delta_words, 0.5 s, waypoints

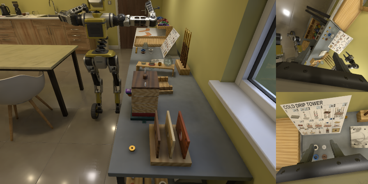R 208 293 1878, 45 89 7, 14 1 -99, 52. L -480 288 2013, 72 68 -9, 68 -68 27, 75. Base. Camera 653, 0 55 84, 100 0 0

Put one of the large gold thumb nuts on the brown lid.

R right 152 up 1 near 137 cw 4 L right 0
